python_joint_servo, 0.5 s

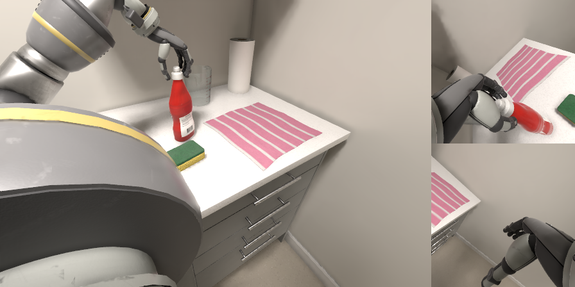R joints 160 10 -75 105 -78 103 -82, 449 89 341, 0 0 -100, 100 0 0, 81, tips 13 -10 103, 18 89 104, 3 90 105, -11 90 102, -24 88 86. L joints -48 67 109 108 98 -89 -5, 413 554 206, 0 0 -100, -100 0 0, 39, tips 13 -13 104, 18 -64 105, 3 -66 105, -10 -67 102, -23 -65 92. Torso joints 162. Camera 243 74 358, 41 68 -61, 86 -52 0
right.servo_j([2.791, 0.170, -1.315, 1.838, -1.364, 1.800, -1.433])
right.gripper.move(0.081)
right.move_thumb(0.013, -0.010, 0.103)
right.move_index(0.018, 0.089, 0.104)
right.move_middle(0.003, 0.090, 0.105)
right.move_ring(-0.011, 0.090, 0.102)
right.move_little(-0.024, 0.088, 0.086)
left.servo_j([-0.832, 1.162, 1.907, 1.878, 1.705, -1.545, -0.082])
left.gripper.move(0.039)
left.move_thumb(0.013, -0.013, 0.104)
left.move_index(0.018, -0.064, 0.105)
left.move_middle(0.003, -0.066, 0.105)
left.move_ring(-0.010, -0.067, 0.102)
left.move_little(-0.023, -0.065, 0.092)
torso.move(0.162)

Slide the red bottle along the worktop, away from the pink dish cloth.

left.servo_j([-0.832, 1.161, 1.907, 1.879, 1.704, -1.545, -0.082])
left.gripper.move(0.024)
left.move_thumb(0.013, -0.020, 0.104)
left.move_index(0.018, -0.055, 0.105)
left.move_middle(0.004, -0.056, 0.105)
left.move_ring(-0.010, -0.058, 0.102)
left.move_little(-0.023, -0.055, 0.092)
